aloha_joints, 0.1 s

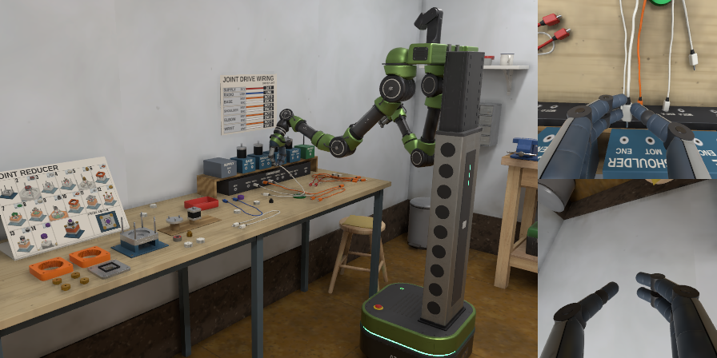R joints 23 3 138 -46 -80 -98, 492 -495 1092, 69 -41 -59, 34 91 -23, 23, tips 0 -20 145, 12 20 146, -12 20 146. L joints 1 37 78 -41 -104 -111, 675 301 949, 1 0 -100, 10 100 1, 6, tips 0 12 144, 12 -9 146, -12 -12 147. Torso joints 599. Base. Camera -833 2149 1443, 63 -74 -24, -76 -65 0
[0.016, 0.644, 1.360, -0.723, -1.818, -1.929, 0.04, 0.000, 0.012, 0.144, 0.012, -0.009, 0.146, -0.012, -0.012, 0.147, 0.403, 0.048, 2.408, -0.796, -1.398, -1.702, 0.18, 0.000, -0.020, 0.145, 0.012, 0.020, 0.146, -0.012, 0.020, 0.146, 0.599, 0.000, 0.000, 0.000]

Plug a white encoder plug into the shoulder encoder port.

[0.012, 0.681, 1.296, -0.718, -1.808, -1.926, 0.00, 0.000, 0.001, 0.139, 0.012, 0.001, 0.142, -0.012, 0.000, 0.141, 0.403, 0.048, 2.408, -0.795, -1.398, -1.702, 0.19, 0.000, -0.021, 0.145, 0.012, 0.020, 0.146, -0.012, 0.020, 0.146, 0.599, 0.000, 0.000, 0.000]
